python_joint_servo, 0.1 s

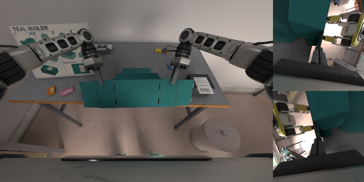R joints 75 31 -88 60 112 -103 -56, 439 -185 120, -59 24 -78, 80 1 -60, 2. L joints 73 32 -85 63 111 -103 -52, 433 179 121, -58 -25 -78, -80 -1 60, 2. Torso joints 459. Base. Head 0 56. Camera 111 0 519, 56 0 -83, 0 -100 0
right.servo_j([1.306, 0.538, -1.541, 1.049, 1.961, -1.796, -0.975])
right.gripper.move(0.002)
left.servo_j([1.274, 0.560, -1.481, 1.107, 1.937, -1.791, -0.913])
left.gripper.move(0.002)
torso.move(0.459)
base.move(0.000, 0.000, 0.000)
head.move(-0.002, 0.978)

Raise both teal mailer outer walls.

right.servo_j([1.296, 0.469, -1.551, 0.913, 1.969, -1.856, -1.019])
right.gripper.move(0.001)
left.servo_j([1.266, 0.500, -1.491, 0.988, 1.945, -1.843, -0.951])
left.gripper.move(0.000)
